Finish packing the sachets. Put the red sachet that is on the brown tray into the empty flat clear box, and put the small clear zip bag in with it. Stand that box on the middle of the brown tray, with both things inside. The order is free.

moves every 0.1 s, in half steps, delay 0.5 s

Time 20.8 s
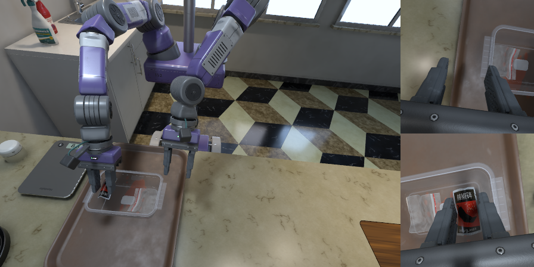C546 R441630315497592460400500507033e433549408 L494615324493585449401498510052e535527408

L507498505
hold
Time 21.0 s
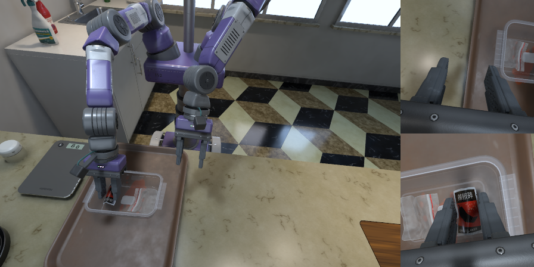C546 R442638315497592460400500507033e435555407 L502610330493586449401499511052e540520412

L500500500
R500500500
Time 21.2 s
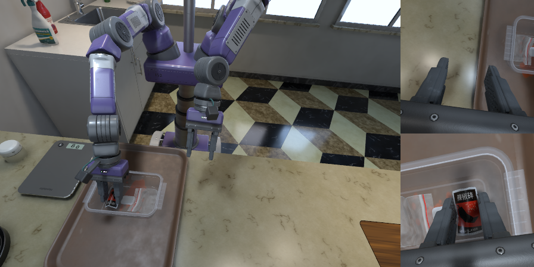C546 R442644315497591460400500507041e435559406 L508607334494586449401500512052e545515416

hold
hold
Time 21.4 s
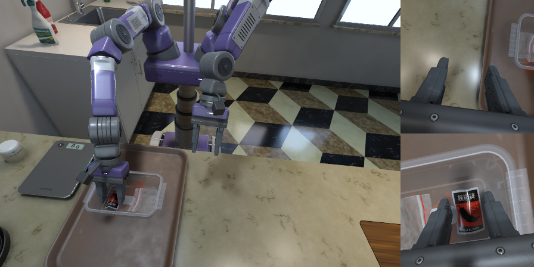C546 R441645315497591459400500507046e435560406 L511605336494587450401500511052e547514418

hold
R502474503
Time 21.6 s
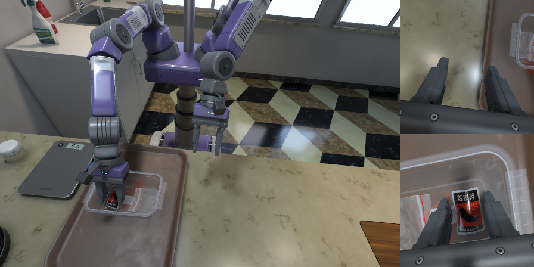C546 R441645315497591459400500507046e435560406 L511606336494587450401500511052e547514418

R502442508e496442505
R501414513e493414516
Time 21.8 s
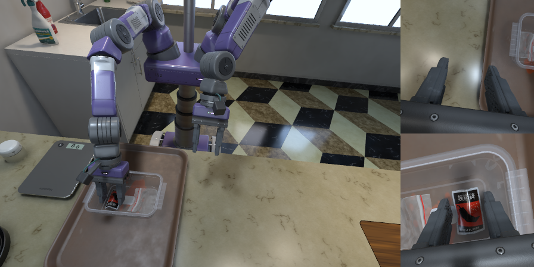C546 R442645315497591459400500507046e435560406 L511605336494587450401500511052e547514418

R500404525500500500525
R501406546496500500500
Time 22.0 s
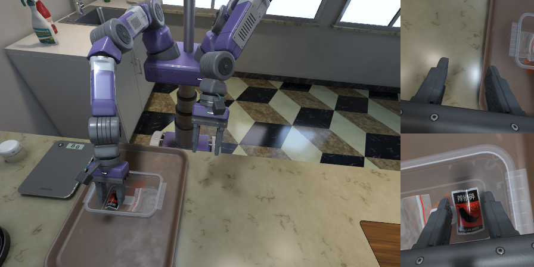C546 R441645315497591459400500507046e435560406 L511606336494587451401500511052e547514418

R500418564489500501500
R501432575488500500500
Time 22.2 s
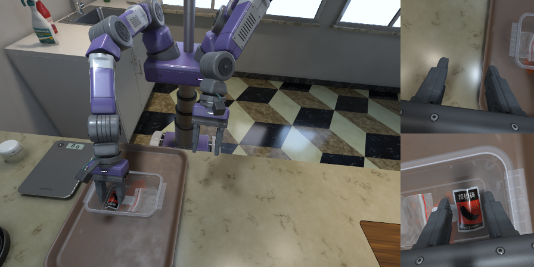C546 R442643315497591460400500507046e435558407 L511606336494587451401500511052e547514418

R501446575488500500500
R501460562491500500500
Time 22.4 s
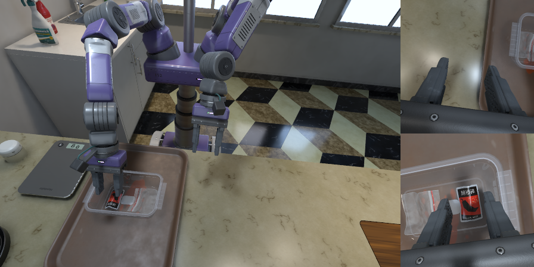C546 R442631317497591459400500507046e434549408 L511606336494587451401500511052e547514418

R501470546496500500500
R499484523498500501500
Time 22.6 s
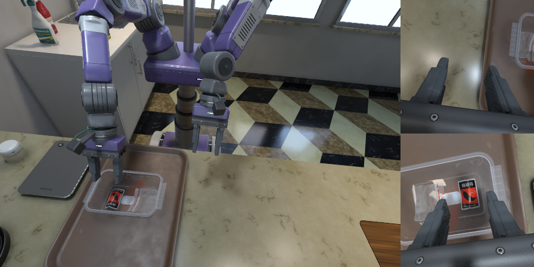C546 R442621323497590457400500507060e432536412 L511606335494587451401500511052e547514418

hold
hold
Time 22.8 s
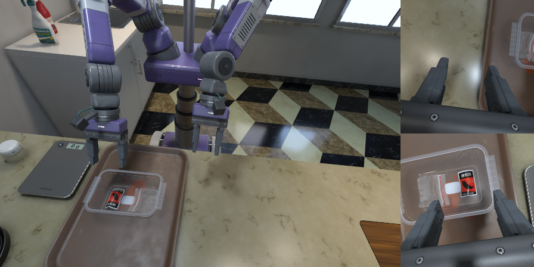C546 R442616329497588453400500507071e432523418 L511606336494587451401500511052e547514418

hold
hold
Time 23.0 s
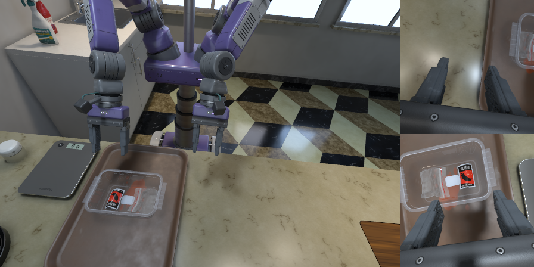C546 R442610337496586449400500507071e433514424 L511606336494587451401500511052e547514418

hold
hold
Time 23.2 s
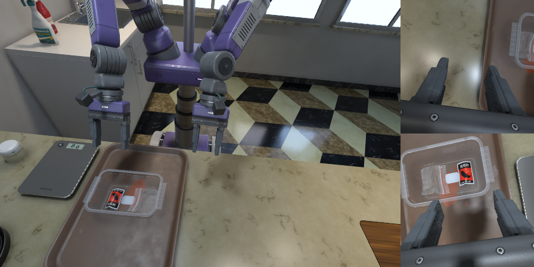C546 R442609339496586449400500507071e434511426 L511605336494587451401500511052e547514418

hold
hold
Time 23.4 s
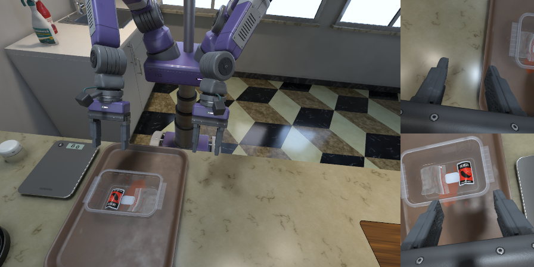C546 R442609339496586449400500507071e434511426 L511606336494587451401500511052e547514418

hold
hold
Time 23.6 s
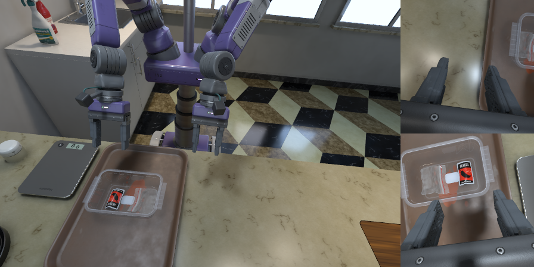C546 R442609339496586449400500507071e434511426 L511605336494587450401500511052e547514418

hold
hold
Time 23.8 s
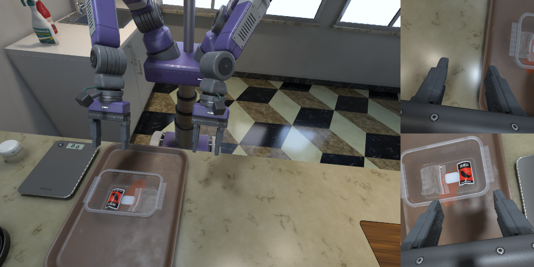C546 R442609339496586449400500507071e434511426 L511606336494587451401500511052e547514418

hold
hold
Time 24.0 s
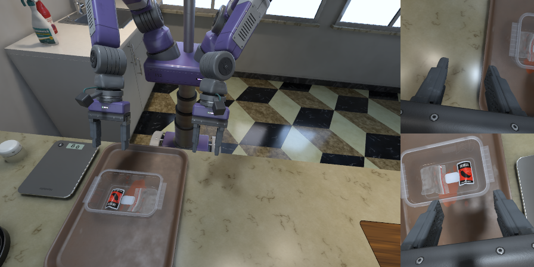C546 R442609339496586449400500507071e434511426 L511606336494587451401500511052e547514418

done
